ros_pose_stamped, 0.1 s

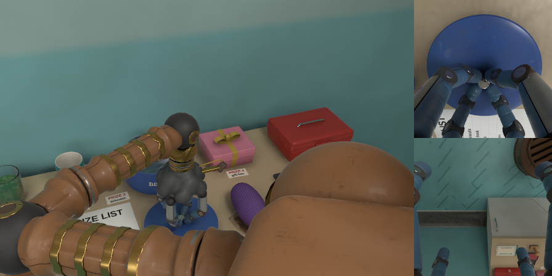R 574 -365 1269, 0 0 -100, 0 100 0, 195, tips 0 -110 179, 109 0 179, 0 109 179, -109 0 179. L 460 596 927, 0 -1 -100, -1 -100 1, 15, tips 0 18 178, 16 0 178, 0 -17 179, -18 0 178. Camera -220 274 1756, 75 29 -60, 39 -92 4
right_pose: {position: {x: 0.5737, y: -0.3649, z: 1.2687}, orientation: {x: 0.000, y: -1.000, z: 0.001, w: 0.001}}
right_gripper: {position: 0.1954}
right_thumb: {thumb_x: 0.0000, thumb_y: -0.1096, thumb_z: 0.1789}
right_index: {index_x: 0.1094, index_y: -0.0001, index_z: 0.1790}
right_middle: {middle_x: 0.0000, middle_y: 0.1094, middle_z: 0.1790}
right_ring: {ring_x: -0.1094, ring_y: -0.0001, ring_z: 0.1790}
left_pose: {position: {x: 0.4596, y: 0.5964, z: 0.9274}, orientation: {x: 1.000, y: -0.003, z: 0.002, w: 0.003}}
left_gripper: {position: 0.0152}
left_thumb: {thumb_x: 0.0000, thumb_y: 0.0178, thumb_z: 0.1780}
left_index: {index_x: 0.0163, index_y: 0.0001, index_z: 0.1782}
left_middle: {middle_x: -0.0001, middle_y: -0.0170, middle_z: 0.1786}
left_ring: {ring_x: -0.0185, ring_y: 0.0005, ring_z: 0.1784}

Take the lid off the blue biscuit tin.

right_pose: {position: {x: 0.5730, y: -0.3656, z: 1.2687}, orientation: {x: 0.000, y: -1.000, z: 0.000, w: 0.001}}
left_pose: {position: {x: 0.4590, y: 0.5958, z: 0.9174}, orientation: {x: 1.000, y: -0.003, z: 0.004, w: 0.002}}
left_gripper: {position: 0.0005}
left_thumb: {thumb_x: 0.0000, thumb_y: 0.0113, thumb_z: 0.1745}
left_index: {index_x: 0.0063, index_y: -0.0004, index_z: 0.1727}
left_middle: {middle_x: -0.0001, middle_y: -0.0060, middle_z: 0.1725}
left_ring: {ring_x: -0.0085, ring_y: 0.0000, ring_z: 0.1729}
